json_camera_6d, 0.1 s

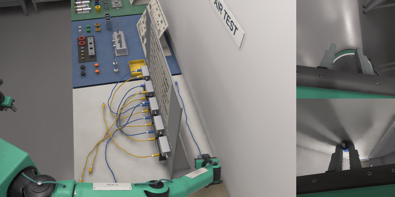R 284 313 1501, -6 -12 99, -100 6 -6, 14. L -744 57 1525, 4 43 90, 99 11 -10, 40. Base. Camera 1355, 0 -65 -76
{"right": {"position": [0.284, 0.313, 1.501], "rotation": [0.053, 0.991, 0.126, -0.997, 0.060, -0.055], "gripper": 0.014}, "left": {"position": [-0.744, 0.057, 1.525], "rotation": [0.139, -0.895, 0.424, 0.989, 0.108, -0.097], "gripper": 0.040}, "base": [0.000, 0.000, 0.000]}

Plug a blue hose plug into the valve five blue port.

{"right": {"position": [0.286, 0.311, 1.483], "rotation": [0.054, 0.991, 0.125, -0.997, 0.061, -0.053], "gripper": 0.000}, "left": {"position": [-0.744, 0.057, 1.525], "rotation": [0.139, -0.895, 0.425, 0.989, 0.108, -0.098], "gripper": 0.040}, "base": [0.000, 0.000, 0.000]}
